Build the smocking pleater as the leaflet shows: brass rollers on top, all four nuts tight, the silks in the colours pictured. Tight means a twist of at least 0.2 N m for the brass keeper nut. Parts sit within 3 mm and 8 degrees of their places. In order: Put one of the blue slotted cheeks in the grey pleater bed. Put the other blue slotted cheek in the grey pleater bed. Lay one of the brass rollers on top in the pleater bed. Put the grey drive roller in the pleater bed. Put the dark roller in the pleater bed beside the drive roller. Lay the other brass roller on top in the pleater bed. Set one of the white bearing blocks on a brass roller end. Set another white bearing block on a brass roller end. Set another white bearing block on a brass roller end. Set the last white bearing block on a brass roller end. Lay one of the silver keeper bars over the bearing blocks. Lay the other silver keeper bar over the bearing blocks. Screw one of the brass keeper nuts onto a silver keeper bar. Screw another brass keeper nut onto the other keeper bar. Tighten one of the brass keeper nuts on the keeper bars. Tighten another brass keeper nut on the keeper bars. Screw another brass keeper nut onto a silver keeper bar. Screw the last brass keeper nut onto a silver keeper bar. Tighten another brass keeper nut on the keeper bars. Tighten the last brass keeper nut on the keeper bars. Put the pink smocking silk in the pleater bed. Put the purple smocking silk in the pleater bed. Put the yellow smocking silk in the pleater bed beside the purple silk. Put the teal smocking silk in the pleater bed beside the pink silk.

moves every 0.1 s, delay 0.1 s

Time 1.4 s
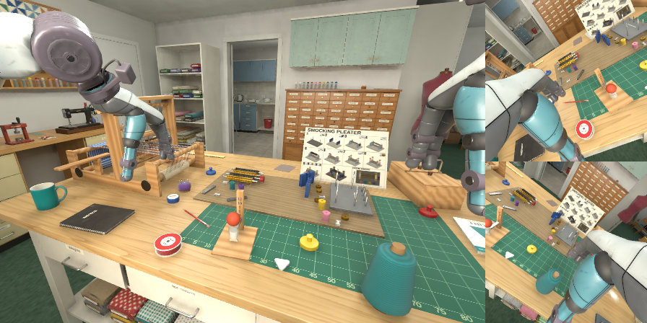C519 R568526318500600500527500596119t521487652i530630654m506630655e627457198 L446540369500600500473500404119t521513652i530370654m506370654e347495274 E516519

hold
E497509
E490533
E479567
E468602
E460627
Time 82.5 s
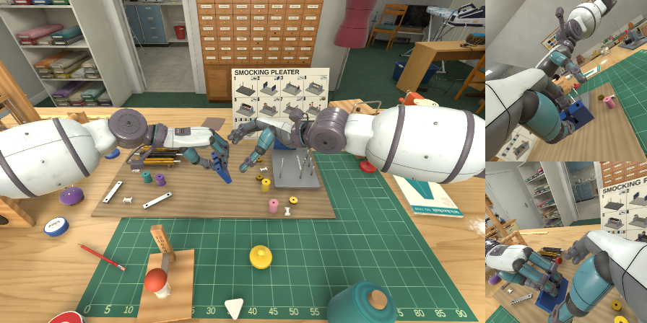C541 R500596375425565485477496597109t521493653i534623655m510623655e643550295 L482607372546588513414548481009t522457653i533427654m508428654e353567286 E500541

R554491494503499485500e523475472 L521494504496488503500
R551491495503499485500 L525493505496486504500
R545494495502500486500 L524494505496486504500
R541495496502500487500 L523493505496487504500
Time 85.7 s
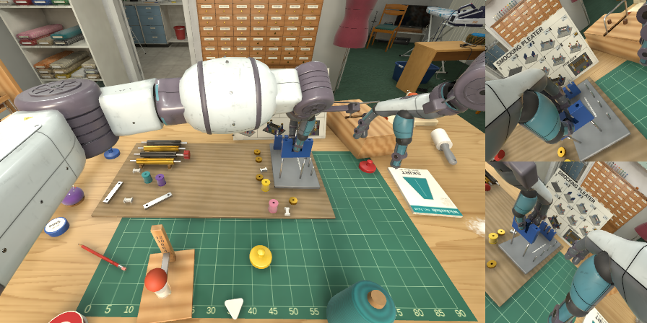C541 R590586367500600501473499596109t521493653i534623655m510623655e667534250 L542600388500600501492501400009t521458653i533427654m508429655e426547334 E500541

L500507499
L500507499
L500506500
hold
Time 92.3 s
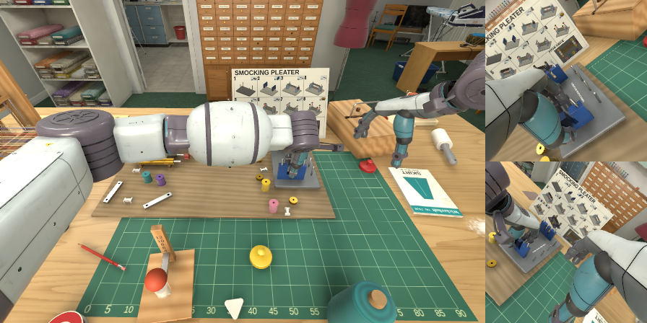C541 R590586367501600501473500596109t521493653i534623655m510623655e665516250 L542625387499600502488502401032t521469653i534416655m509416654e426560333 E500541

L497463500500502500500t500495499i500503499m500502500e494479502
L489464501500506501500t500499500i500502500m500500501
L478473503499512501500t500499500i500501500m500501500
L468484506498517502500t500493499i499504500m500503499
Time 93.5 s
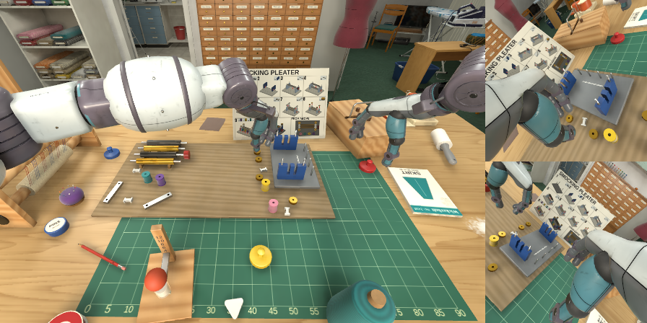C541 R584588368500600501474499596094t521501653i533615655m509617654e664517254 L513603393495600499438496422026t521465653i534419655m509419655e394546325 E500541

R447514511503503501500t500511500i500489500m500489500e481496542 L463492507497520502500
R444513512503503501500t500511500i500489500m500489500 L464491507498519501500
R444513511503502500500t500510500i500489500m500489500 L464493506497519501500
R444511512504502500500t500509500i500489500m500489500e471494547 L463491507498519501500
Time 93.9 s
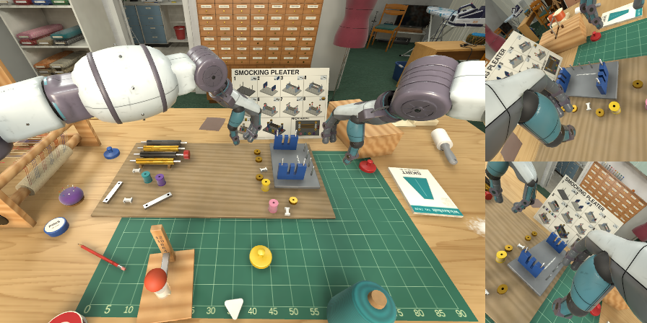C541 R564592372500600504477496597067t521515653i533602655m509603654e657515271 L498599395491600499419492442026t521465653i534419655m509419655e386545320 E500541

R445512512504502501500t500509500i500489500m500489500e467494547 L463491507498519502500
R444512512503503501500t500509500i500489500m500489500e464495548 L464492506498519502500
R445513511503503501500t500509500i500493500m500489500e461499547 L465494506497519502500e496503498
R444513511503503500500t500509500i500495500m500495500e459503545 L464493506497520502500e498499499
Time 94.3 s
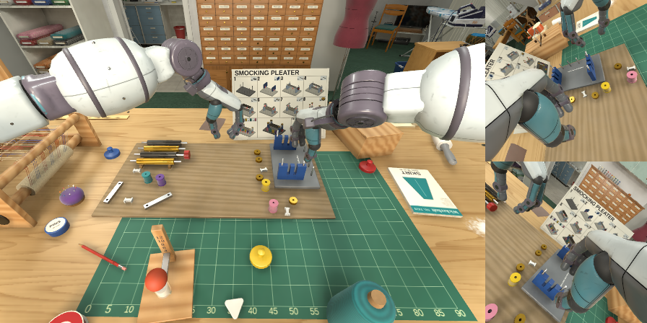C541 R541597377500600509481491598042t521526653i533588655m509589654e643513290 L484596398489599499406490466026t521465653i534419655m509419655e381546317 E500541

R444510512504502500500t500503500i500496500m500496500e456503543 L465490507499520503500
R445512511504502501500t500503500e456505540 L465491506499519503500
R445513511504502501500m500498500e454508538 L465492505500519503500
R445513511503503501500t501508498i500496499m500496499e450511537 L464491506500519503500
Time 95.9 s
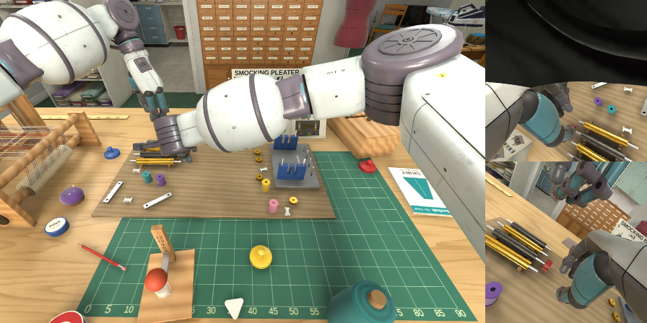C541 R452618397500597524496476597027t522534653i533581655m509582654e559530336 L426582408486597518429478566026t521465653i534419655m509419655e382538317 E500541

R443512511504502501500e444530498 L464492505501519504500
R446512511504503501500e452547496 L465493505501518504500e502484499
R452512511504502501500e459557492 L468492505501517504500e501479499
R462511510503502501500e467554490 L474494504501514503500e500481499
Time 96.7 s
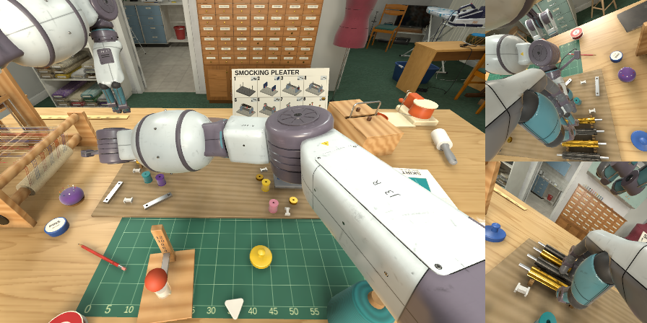C541 R416625404501595530501470595027t522534653i533581655m509582654e526559332 L404577412490596526464473589026t521465653i534419655m509419655e383527317 E500541

L500501500
hold
hold
hold
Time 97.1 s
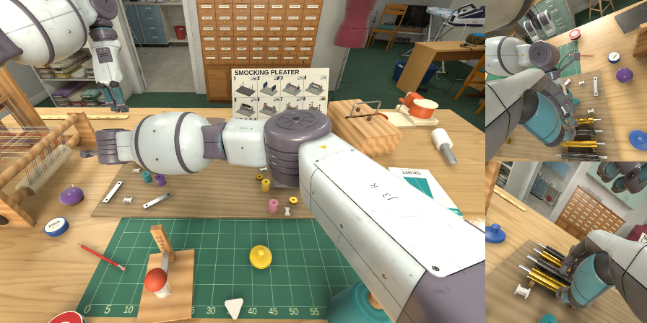C541 R416625405501595531501469595027t522534653i533581655m509582654e525560331 L403577412489596526464472589026t521465653i534419655m509419655e383527317 E500541

hold
L500501501
hold
hold
hold
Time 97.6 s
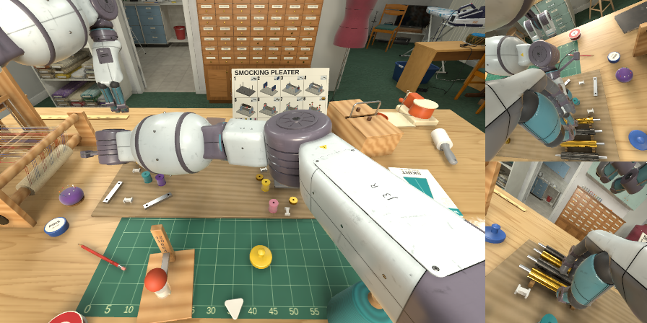C541 R416625405501595531501469595027t522534653i533581655m509582654e525560331 L403577412489596526464472589026t521465653i534419655m509419655e383527317 E500541

R500506502e500511498
R500513505e500523495
R501519506e499531493
R500518506e498528492
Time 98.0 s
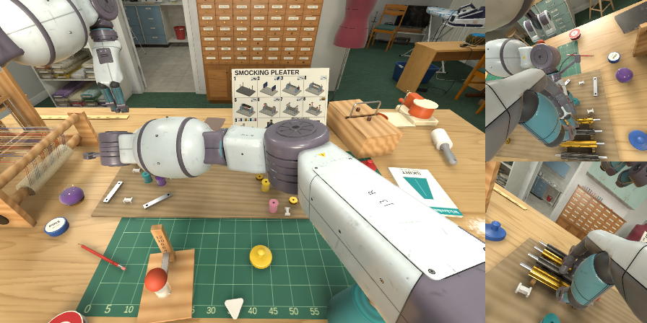C541 R416629406501595531501469595027t522534653i533581655m509582654e525564331 L403577412489596526464472589026t521465653i534419655m509419655e383527317 E500541

R500516505e498520494
R500514504
R501508503
hold
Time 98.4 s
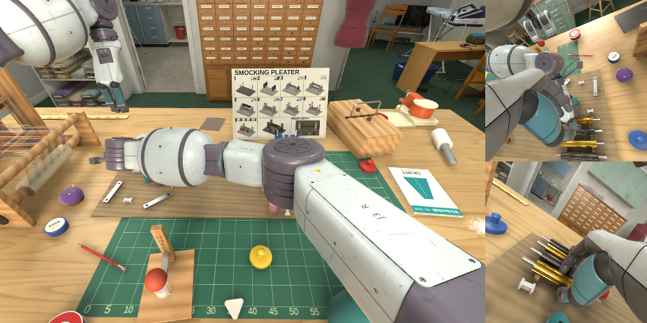C541 R416635408501595531501469595026t522535653i533581655m509582654e524573328 L403577412489596526464472589026t521465653i534419655m509419655e383527317 E500541

R500501500
Rt500503500i500497500m500497500
Rt500505500i500495500m500496500
Ri500495500m500496500
Rt500504500i500501500m500501500
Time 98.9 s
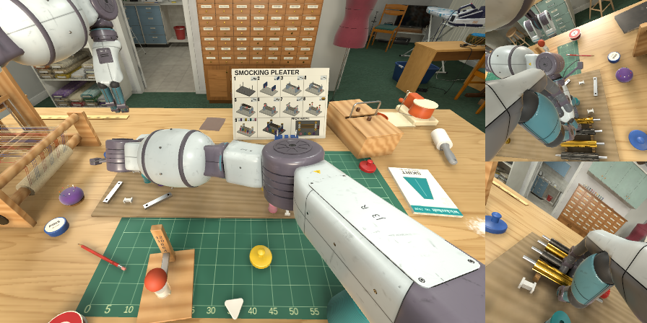C541 R416635408501595531501469595022t522537653i534579655m509580654e524573328 L403577412489596526464472589026t521465653i534419655m509419655e383527317 E500541

Rt500504499i500497499m500498499
Rt501514495i499491497m500493497
Rt502524491i498485495m499487495
Rt503527490i498485495m499487495
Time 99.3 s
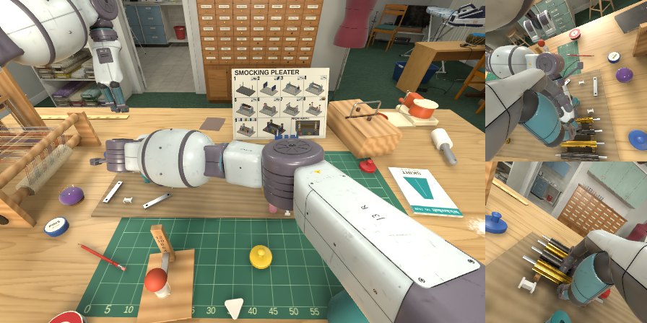C541 R416635408501595531501469595018t522540653i534578655m509579654e524573328 L403577412489596526464472589026t521465653i534419655m509419655e383527317 E500541

Rm499487495
hold
hold
R500490500
R502479500
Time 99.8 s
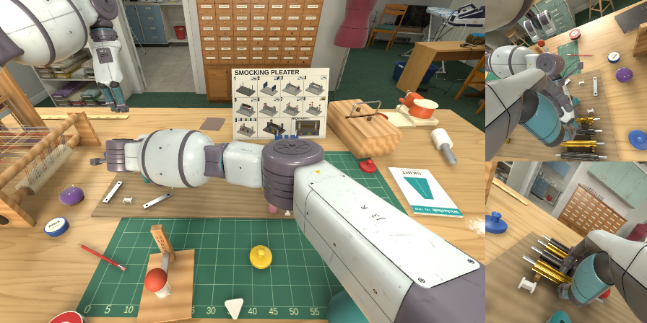C541 R416635408501595531501469595016t522541652i534577654m509577654e524573328 L403577412489596526464472589026t521465653i534419655m509419655e383527317 E500541

R508467500500499500500
R517463497499497500500e526480511
R533468495498493499500e546481513
R548479494498490498500e563486512
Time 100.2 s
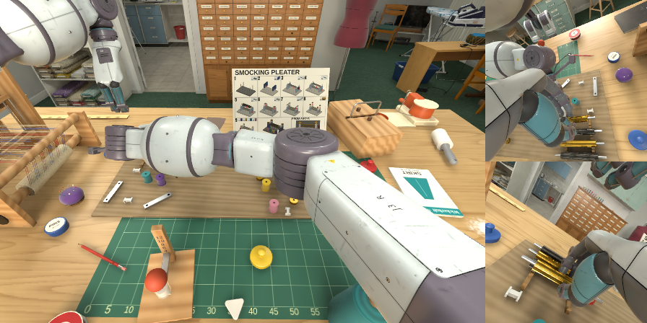C541 R421623407500595531499469595016t522541653i534577654m509577654e530569330 L403577412489596526464472589026t521465653i534419655m509419655e383527317 E500541

R557489494497489498500e572491508
R558490494497489499500e572490504
R558488494497489498500e571488499
R558488493497488498500e569487495
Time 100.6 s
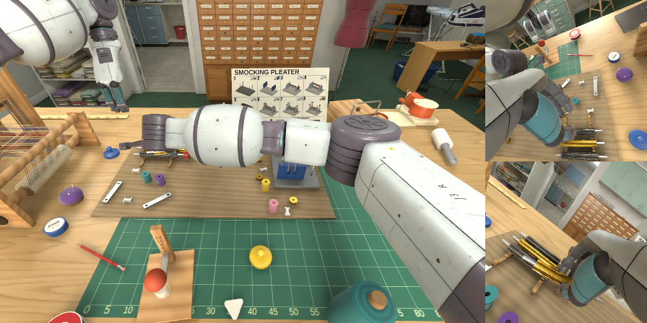C541 R442618405498596528484472595016t522541653i534577654m509577654e556564333 L403577412489596526464472589026t521465653i534419655m509419655e383527317 E500541

R558489493496488498500e568486491
R559489493496488498500e567486488
R559489493496489498500e565485485
R559489493497489499500e563484481
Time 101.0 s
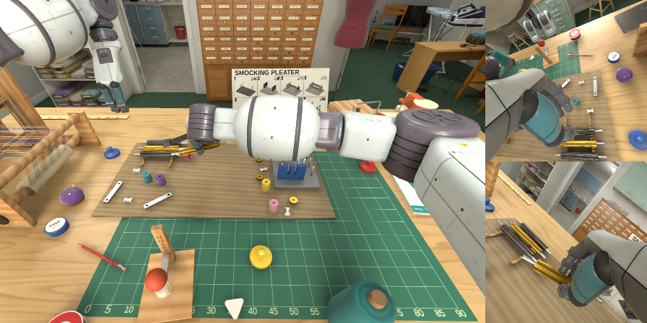C541 R465614402497597524467476591016t522541653i534577654m509577654e583559331 L403577412489596526464472589026t521465653i534419655m509419655e383527317 E500541

R559488493497489499500e560482478
R559488493497488498500e557481475
R558490493496488498500e554482474
R558490494496488498500e551482472 L501501500
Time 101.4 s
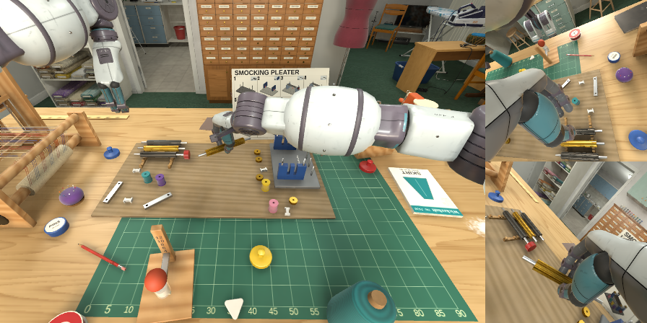C541 R488610399496598521453480586016t522541653i534577654m509577654e607553322 L403577412489596526464472589026t521465653i534419655m509419655e383527317 E500541

R558490494497489498500e548482470 L504507500500503500500
R558487494497489499500e544480469 L509514502501506500500
R558487494497489499500e541481468 L516524503500509500500
R558489493496488499500e539484467 L521532503500512500500
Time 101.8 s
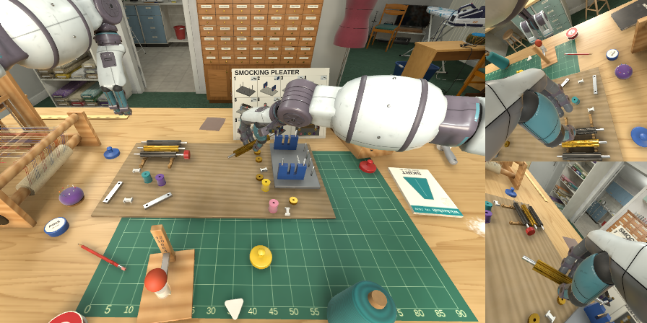C541 R511606396495599517440484578016t522541653i534577654m509577654e627545310 L405581413491596527469472591026t521465653i534419655m509419655e383528317 E500541

R557489494497488498500e534487468 L525537505500515500500
R558489494497489498500e531490468 L526542505500516500500
R558489494497489498500e528493469 L525544505500515500500
R558489494497489499500e526497470 L522544503500513501500
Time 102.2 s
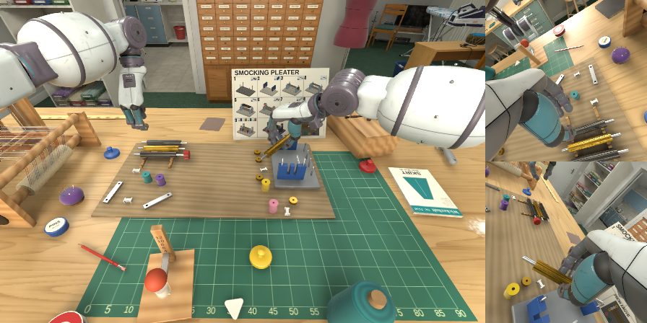C541 R534602393496599513427488568016t522541653i534577654m509577654e641541297 L416597415497596527488472595026t521465653i534419655m509419655e388534321 E500541

R558489493497488498500e522500473 L516542502500510500500
R558488493497488498500e520501473 L512539502501507500500
R557487494497489498500e516500477 L506536502501504500500
R557488494496489498500e513501480 L503535501
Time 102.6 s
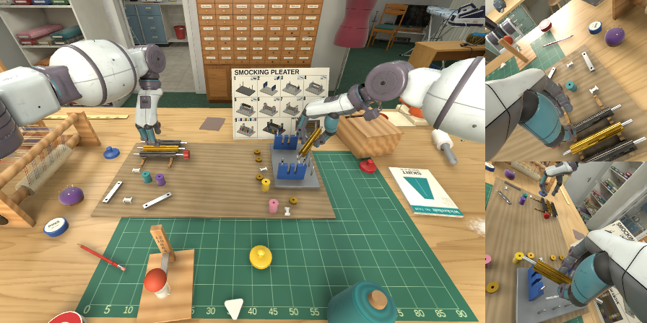C541 R557598390496600509417492555016t522541653i534577654m509577654e650540285 L422613416499596528501472596026t521465653i534419655m509419655e392542323 E500541

R557489494496489498500e511501483 L501530500
R557488494497488498500e510499484 L500520501
R558489493497489498500e508499487 L500511499
R557489494497489498500e506499490
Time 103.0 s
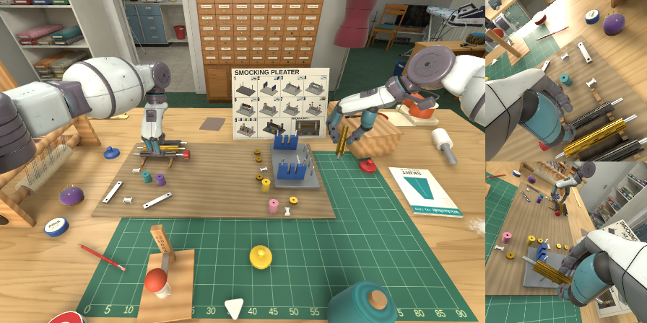C541 R579594387498600505409496542016t522541653i534577654m509577654e656540277 L422624416500596528501472596026t521465653i534419655m509419655e394547324 E500541

R553489495497490498500e503497495
R546491495497490498500e501498498
R535492497498493498500e501498498
R524495498498495499500e500498500
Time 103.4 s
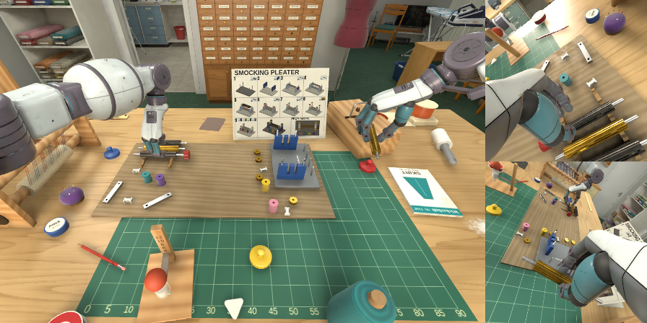C541 R599590385499600502404499529016t522540653i534576654m509577654e658540274 L422624416500596528501472596026t521465653i534419655m509419655e394548324 E500541

R513498499
R505497500
hold
R499499499500500499500
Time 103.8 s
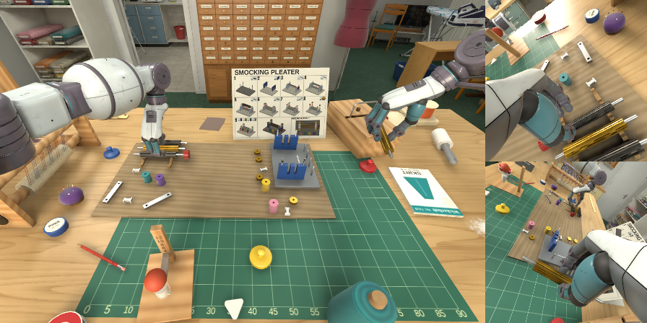C541 R604589384500600500403499526016t522541653i534576654m509577654e658539274 L422624416500596528501472596026t521465653i534419655m509419655e394548324 E500541

R500499500
hold
hold
hold
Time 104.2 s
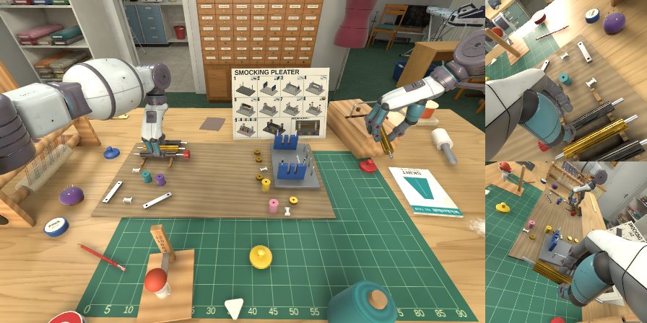C541 R604590384500600500403500526016t522541653i534576654m509577654e658539274 L422624416500596528501472596026t521465653i534419655m509419655e394548324 E500541

L500499500
hold
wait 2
L500508500499500499500
L500515502
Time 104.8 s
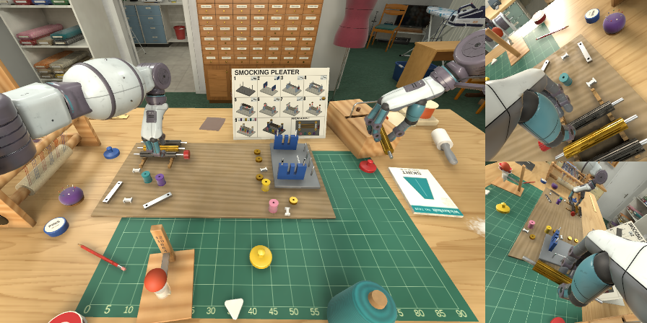C541 R604590384500600500403500526016t522541653i534576654m509577654e658539274 L422624416500596528501472596026t521465653i534419655m509419655e394548324 E500541

L500521503
L500519504
L500518504
L500514504
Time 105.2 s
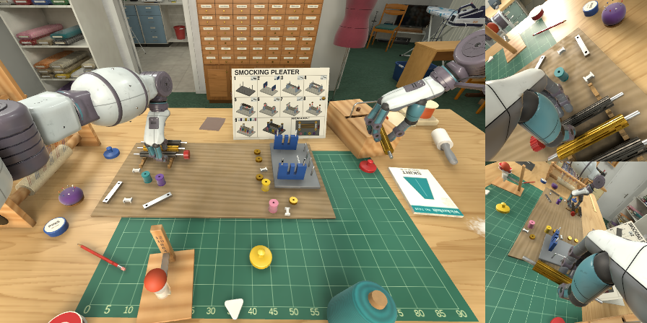C541 R604590384500600500403500526016t522541653i534576654m509577654e658539274 L423632417501596527501473596026t521465653i534419655m509419655e397552325 E500541

L500508502
hold
hold
Li500502500m500502500
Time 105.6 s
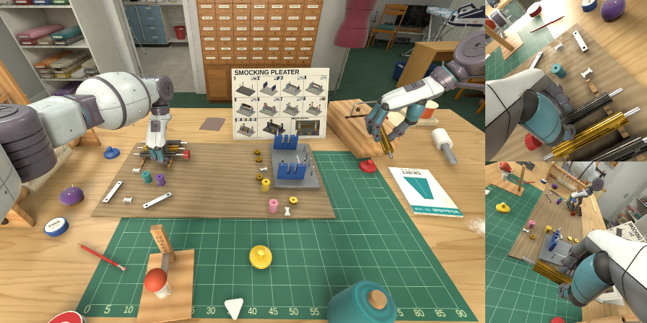C541 R604590384500600500403500526016t522541653i534576654m509577654e658539274 L423635418501596527501473596025t521464653i534419655m509419655e399554326 E500541

Li500505500m500505500
Lm500505500
Rt504526490i497486495 Li500505500m500505500
Lm500502500
Lt501492498i499503499m500503498
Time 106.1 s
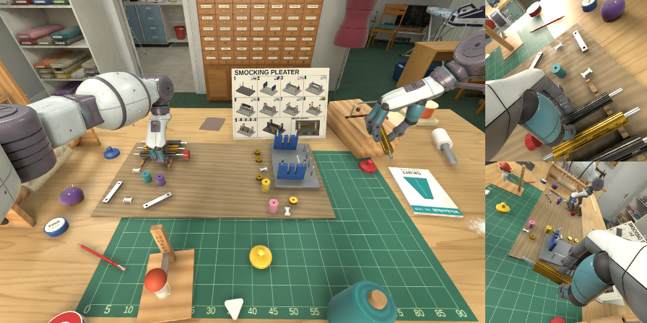C541 R604590384500600500403500526016t522541653i534577654m509577654e658539274 L423635418500596527501473596020t521464653i534424655m509424655e399554326 E500541

Lt502481495i499507497m499507496
Lt503471490i498512495m499512494
hold
Li498513496m499513495
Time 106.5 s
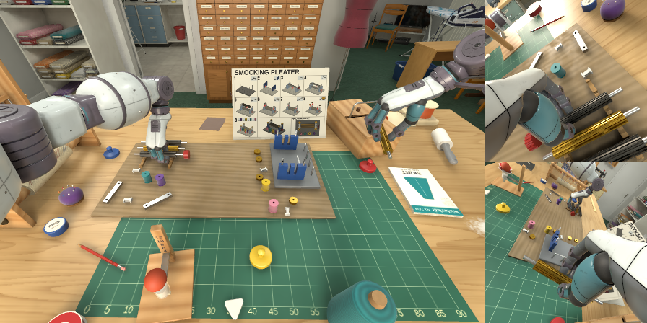C541 R604590384500600500403500526016t522541652i533577654m509577654e658539274 L423635418500596527501473596017t521462653i533425654m509425654e399554325 E500541

hold
hold
Li498513495
hold
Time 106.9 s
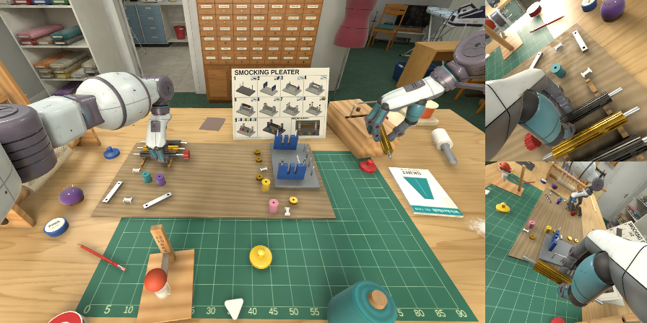C541 R604590384500600500403500526016t522541652i533577654m509577654e658539274 L423635418500596527501473596016t521461652i533425654m509425654e399554326 E500541

L500495500
L500486500e498490500
L503474500500499500500e497484500
L510463499500497500500e499481501
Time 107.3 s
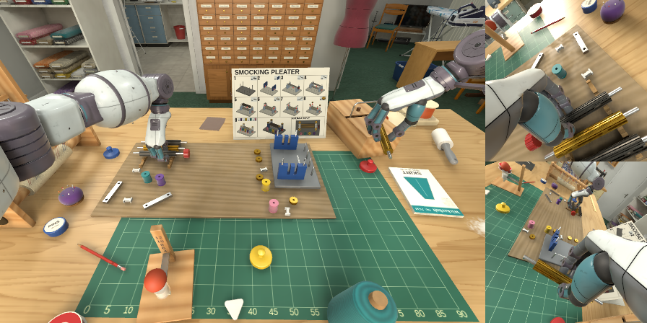C541 R604590384500600500403500526016t522541652i533577654m509577654e658539273 L423632418500596527501473596016t522461652i533425654m509425654e399553325 E500541

L524463498500492500500e505485503
L541472499500486500500e513491506
L552483498500482500500e518496508
L557489498499481500500e522499509
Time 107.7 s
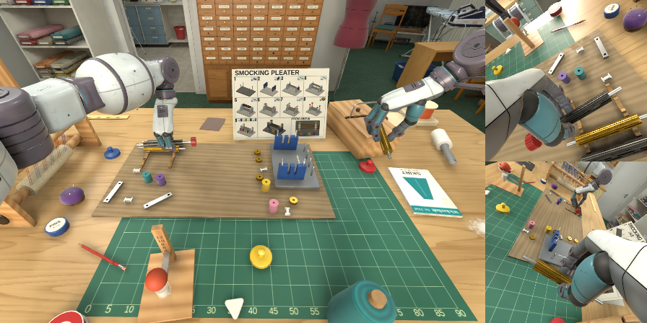C541 R604590384500600500403500526016t522541652i533577654m509577654e658539274 L434620418496596527488473595016t522461652i533425654m509425654e400547327 E500541

L556487499500480499500e521498508
L556489498500480499500e523499508
L555489498500480499500e523499507
L556488498500481499500e524498508
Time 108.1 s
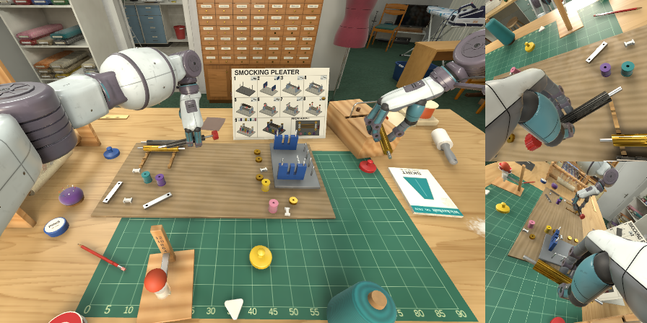C541 R604590384500600500403500526016t522541652i533577654m509577654e658540274 L456616417489596525462473588016t522461652i533425654m509425654e409547330 E500541

L556488498500481499500e524498507
L556488499500480500500e524497506
L556487498500480500500e525496506
L556489497501481499500e524497506
